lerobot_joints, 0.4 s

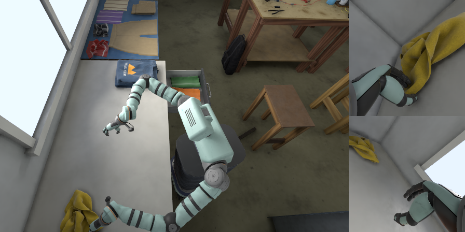R joints 92 74 -56 117 86 -94 96, 589 -197 969, 17 0 -99, 99 0 17, 42, tips 13 12 104, 18 66 105, 4 67 105. L joints 75 40 -39 67 52 -84 76, 752 241 815, 12 4 -99, -95 -29 -12, 24, tips 12 -20 104, 18 -56 105, 3 -58 105. Torso joints 134. Base. Camera 433 341 1932, -21 -49 -85, -95 30 6
{"right_j1.pos": 91.5, "right_j2.pos": 73.7, "right_j3.pos": -56.1, "right_j4.pos": 117.5, "right_j5.pos": 86.2, "right_j6.pos": -94.4, "right_j7.pos": 95.8, "right_grip.pos": 52, "right_thumb_x.pos": 12.8, "right_thumb_y.pos": 12.3, "right_thumb_z.pos": 104.1, "right_index_x.pos": 17.9, "right_index_y.pos": 66.1, "right_index_z.pos": 105.5, "right_middle_x.pos": 3.6, "right_middle_y.pos": 66.8, "right_middle_z.pos": 105.1, "left_j1.pos": 74.5, "left_j2.pos": 39.9, "left_j3.pos": -38.5, "left_j4.pos": 66.9, "left_j5.pos": 52.2, "left_j6.pos": -84.5, "left_j7.pos": 76.0, "left_grip.pos": 30, "left_thumb_x.pos": 12.4, "left_thumb_y.pos": -20.5, "left_thumb_z.pos": 104.2, "left_index_x.pos": 17.6, "left_index_y.pos": -56.3, "left_index_z.pos": 105.4, "left_middle_x.pos": 3.4, "left_middle_y.pos": -58.2, "left_middle_z.pos": 105.4, "t1.pos": 133.7, "forward.pos": 0.0, "left.pos": 0.0, "turn_left.pos": 0.0}

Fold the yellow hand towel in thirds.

{"right_j1.pos": 91.6, "right_j2.pos": 73.6, "right_j3.pos": -56.1, "right_j4.pos": 117.3, "right_j5.pos": 86.3, "right_j6.pos": -94.5, "right_j7.pos": 95.7, "right_grip.pos": 52, "right_thumb_x.pos": 13.0, "right_thumb_y.pos": 11.9, "right_thumb_z.pos": 104.1, "right_index_x.pos": 17.9, "right_index_y.pos": 66.2, "right_index_z.pos": 105.5, "right_middle_x.pos": 3.6, "right_middle_y.pos": 66.7, "right_middle_z.pos": 104.8, "left_j1.pos": 71.3, "left_j2.pos": 41.3, "left_j3.pos": -39.3, "left_j4.pos": 72.8, "left_j5.pos": 45.9, "left_j6.pos": -82.4, "left_j7.pos": 80.1, "left_grip.pos": 14, "left_thumb_x.pos": 12.5, "left_thumb_y.pos": -25.3, "left_thumb_z.pos": 104.5, "left_index_x.pos": 17.7, "left_index_y.pos": -47.0, "left_index_z.pos": 105.2, "left_middle_x.pos": 3.3, "left_middle_y.pos": -49.9, "left_middle_z.pos": 105.4, "t1.pos": 133.5, "forward.pos": 0.0, "left.pos": 0.0, "turn_left.pos": 0.0}
